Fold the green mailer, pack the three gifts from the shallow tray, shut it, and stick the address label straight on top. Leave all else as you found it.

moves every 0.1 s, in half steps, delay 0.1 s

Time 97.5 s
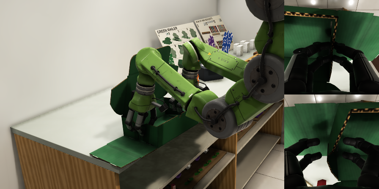C517 R534614544483597515434501425046t518469631i518531631m482532630r482469630e607573496 L490611495481597513437499422000t517505645i518492637m482494640r482508641e548574430

R490498492 L502502498
R480498488 L504506499
R475500484 L502508498
R476498480
R478496479
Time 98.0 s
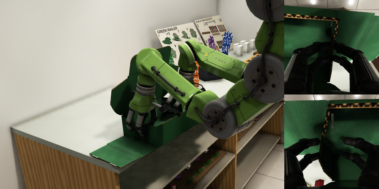C517 R529614541483597516434501425046t518469631i518531631m482532630r482469630e604572496 L490612496481597514437499422000t517505645i518492637m482494639r482508640e548575430

R482498478 L503506497
R489500485
hold
hold
hold
Rt500506500i500495500m500495500r500505500
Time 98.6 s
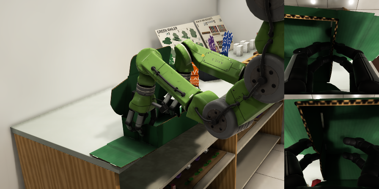C517 R526614538483597515434501425046t518469631i518531631m482532630r482469630e603572495 L490612496481597514437499422000t517505645i518492637m482494640r482508640e548575430

hold
Ri500495500m500495500
Rt500503500i500495500m500495500r500505500
Ri500495500m500495500r500505500
Rt500502500i500495500m500495500r500505500
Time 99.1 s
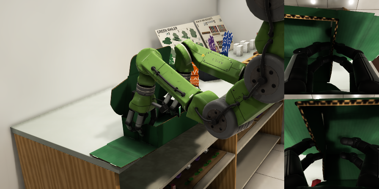C517 R526614538483597515434501425032t518476631i518524631m482524630r482475630e603572495 L490612496481597514437499422000t517505645i518492637m482494640r482508640e548575430

Rt500502500i500495500m500495500r500505500
Rt500503500i500495500m500495500r500505500
Rt500503500i500495500m500495500r500505500
Rt500504500i500495500m500495500r500505500
Rt500504500i500495500m500495500r500505500
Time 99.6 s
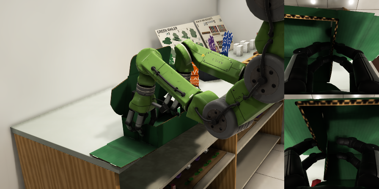C517 R526614538483597515434501425021t518479631i518517631m482517630r482481631e603572495 L490612496481597514437499422000t517505645i518492637m482494640r482508640e548575430

Rt500504500i500495500m500495500r500505500
Rt500504500i500495500m500495500r500501500
Rt500504500i500495500m500495500
Rt500505500i500495500m500495500
Rt500505500i500495500m500495500
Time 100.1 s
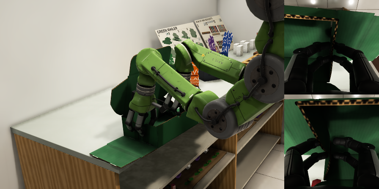C517 R526614538483597515434501425008t518485631i518509631m482510631r482484631e603572495 L490612496481597514437499422000t517505645i518492637m482494640r482508640e548575430

Rt500505500i500495500m500495500
Rt500505499m500496500
Rt500502498i500496498m500497498r500505498
Rt500509493i500485489m500486490r500517491
Rt500516487i500476479m500478481r500526482
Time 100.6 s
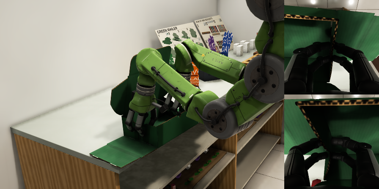C517 R526614538483597515434501425000t518489631i518505630m482504629r482486630e603572495 L490612496481597514437499422000t517505645i518492637m482494640r482508640e548575430

Rt500519485i500473475m500476478r500527480
hold
Rm500476479
R499500496500500500500
Rm500477480
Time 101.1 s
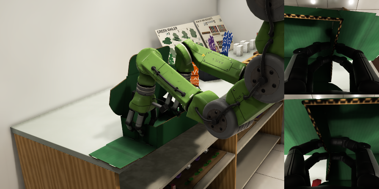C517 R526614539483597516434500425000t517490630i518504630m482502628r482487629e603572495 L490612496481597514437499422000t517505645i518492637m482494639r482508640e548575430

hold
hold
hold
hold
hold
hold
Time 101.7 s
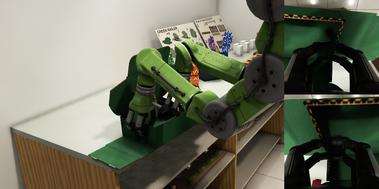C517 R526614538483597515434500425000t517491630i518504629m482501628r482488629e603572495 L490612495481597514437499422000t517505645i518492637m482494639r482508640e548575430

R500498498i500474477m500479482r500525482
hold
R498498500500496500500 L505502495500496500500
R495500503500494500500 L508498493500492498500
R492500507500490500500 L510498492500490498500
R492500507502488498500 L509498494500488500500
R495506503508492493500 L509498496
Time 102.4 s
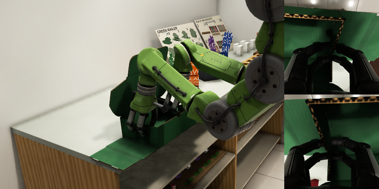C517 R524614540483597514439501421000t517491630i518504629m482501628r482488629e601572496 L491612494480597512442499418000t517505645i518492637m482494640r482508640e549575429

R500512500512498492500
R502510498509500494500
hold
hold
hold
R502510498 Lt502505501i500509493m500507492r500491491
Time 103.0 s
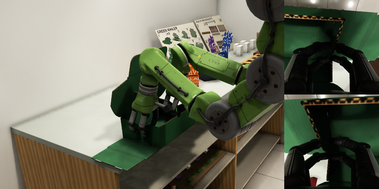C517 R524614540486597519440507421000t517490630i518504629m482501627r482488629e600571496 L492612494480597512443499418000t517505645i518492637m482494640r482508640e549575429

Lt502514492i500484493m500482489r500516488
R503512497 Lt501520481i500481492m500479488r500519487
R503512497 L500492498t500515488i500494496m500495494r500504493
L499460494t500510505i500503496m500503496r500497496
L497428487500504500500t500504513i500516492m500517493r500484493
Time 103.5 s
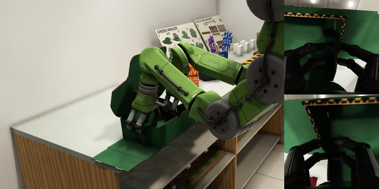C517 R524614540485597520440507421000t517490630i518504629m482501627r482488629e600571496 L492608494480597512443499418027t519526634i518483629m482483628r482517628e549574430

L492430478500520500500t500491508i500533484m500534484r500466484
L486456468500540498500t500487500i500516491m500516492r500484492
Rt502518485i499474476m499479483r499525482 L481478463498554498500t500502496i500485508m500486507r500513507
L479488463498560500500t500503489i500473512m500484504r500516504
L479494465500564500500t500503490r500515505
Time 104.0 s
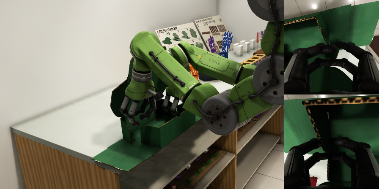C517 R524614540485597520440507421000t520489630i518504629m482501627r482487629e600571496 L488598486486597518418499443018t519523638i518489628m482486629r482514628e546570427

Rt499519486i499475478m499480484r499525483 L481496465500564498500
L480500467500564498500
L482504472500564500500
L482510478502564500500
Rt498519484 L485516485504564501500
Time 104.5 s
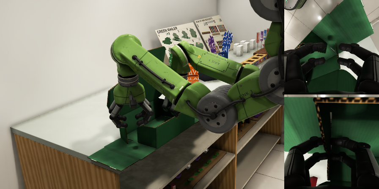C517 R524614540486597520440508421000t520490630i518504629m482502627r482487629e600571496 L483598479500597523400500497027t519522631i518479630m482479630r482521630e542567424

L486524491506564499500
L485528495506564499500
L484534497506564499500
L486540499508560502500
L491550502506542501500
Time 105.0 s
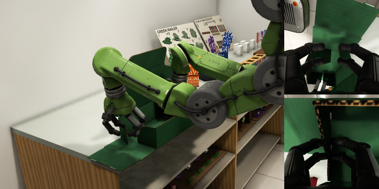C517 R524614540486597520439507421000t518490630i518504629m482502627r482487629e600571496 L480607478515596525414500552027t519521631i518479630m482479630r482521630e535564425

L495554505502520500500
L499538504500506500500
hold
L502500500502500502500
hold
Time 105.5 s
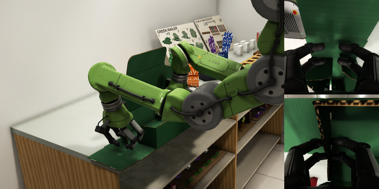C517 R524614540486597520439507421000t518490630i518504629m482502627r482487629e600572496 L479614479517595524420499560027t519521631i518479630m482479630r482521630e534566425

L500500500
L499500504
L500500518500504500500
L505500536500506500500
L516498542
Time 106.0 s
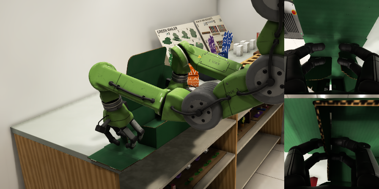C517 R524614540486597520439507421000t518490630i518504629m482502627r482487629e600572496 L479614483518595524421499562027t519521631i518479630m482479630r482521630e533565428

L526500540500502500500
L532500540
L532500542
L530496541
L529494537
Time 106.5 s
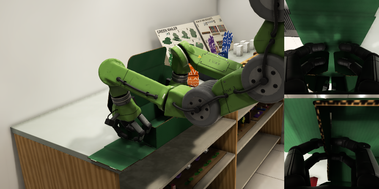C517 R524614540486597520439507421000t518490630i518504629m482502627r482487629e600572496 L487614493518596524422499562027t519521631i518479630m482479630r482521630e535566432

L520496523
Lm500500501
L502500502
hold
Rt501519483m499480485r499526482 L502500500
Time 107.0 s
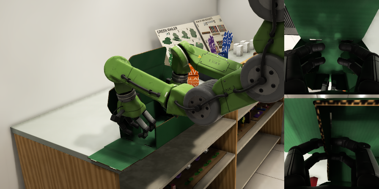C517 R524614540486597520439507421000t518490630i518504629m482502627r482487629e600572496 L489614496518595524422499562027t519521631i518479630m482479631r482521630e536566433

hold
L502502500t500504500i500495501m500495500r500505501
Rt498521484i499476480 L505502505t500510500i500490501m500488500r500512501
L507502508t500513505i500485507m500481506r500520507
L508500510t500514511i500484513m500474514r500527514
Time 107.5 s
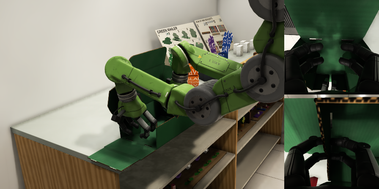C517 R524614540486597520439508421000t519489630i518504628m482502627r482487629e600571496 L490614497518595524422499562044t519530632i518470633m482469633r482531633e536566433

L508500510t500516514i500486513m500475514r500526514
L508500510t500516510i500482509m500470508r500530508
Rt500519483i500474478 L506500509t499517504i500482504m500475501r500525501
L507500508t499512501
L509500508t500509500
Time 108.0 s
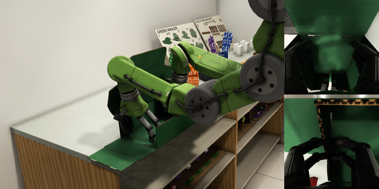C517 R524614540486597520439507421000t520489630i518504629m482502628r482487630e600571496 L491614499518595524422499562096t518556647i518443647m482435648r482563648e537566434

Lt500504500i500497500m500492498r500510497
Ri500476480r500526481 Lm500493497r500509496
Lm500493497r500508496
L503500505m500494497r500507496
Lm500494497r500507496
Lm500495497r500507497
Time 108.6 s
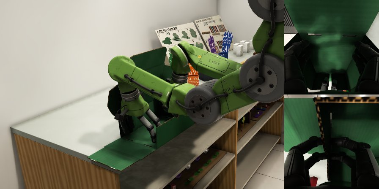C517 R524614540486597520439508421000t520489630i518504628m482502628r482487630e600571496 L492614500518595524422499562103t518560647i518441647m482438647r482561647e537566434

L502500502t500497500i500504500m500498499r500502499
L497500495t500491500i500510500m500506499r500494499
L490500488t500490500i500512500m500511500r500489500
L481500475t500492500i500512500m500511500r500489500
L473500466t500495500i500512494m500512500r500488499
L463500455t500496500i500512489m500511496r500489494
